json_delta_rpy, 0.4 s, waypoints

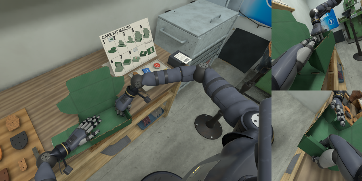R 535 -93 843, -1 -7 -100, 12 99 -7, 3, tips 16 37 124, 20 55 123, 4 55 123, -12 54 120, -27 61 109. L 541 114 837, -9 -61 -79, -26 78 -57, 30, tips 57 -103 74, 27 -143 97, 4 -153 102, -17 -145 98, -40 -123 85. Base. Camera 205 178 1578, 44 -46 -78, -69 -72 4

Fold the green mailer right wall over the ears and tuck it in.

{"right": {"position": {"x": 0.2, "y": -1.2, "z": -2.0}, "rotation": {"roll": -0.1, "pitch": 0.1, "yaw": 0.0}, "grip": 0.00, "thumb": {"thumb_x": 4.9, "thumb_y": 32.7, "thumb_z": -16.4}, "index": {"index_x": -0.3, "index_y": -15.6, "index_z": -6.8}, "middle": {"middle_x": 0.3, "middle_y": -4.9, "middle_z": -2.1}, "ring": {"ring_x": 0.4, "ring_y": -0.7, "ring_z": 0.1}, "little": {"little_x": -0.1, "little_y": 0.8, "little_z": 0.0}}, "left": {"position": {"x": 0.3, "y": -0.2, "z": 5.9}, "rotation": {"roll": 0.1, "pitch": -0.3, "yaw": 0.0}, "grip": 0.32, "thumb": {"thumb_x": -1.0, "thumb_y": -1.0, "thumb_z": -0.2}, "index": {"index_x": -0.3, "index_y": 0.0, "index_z": 0.3}, "middle": {"middle_x": -0.1, "middle_y": -0.1, "middle_z": -0.1}, "ring": {"ring_x": -0.1, "ring_y": -0.1, "ring_z": -0.2}, "little": {"little_x": -0.1, "little_y": 0.3, "little_z": 0.3}}}
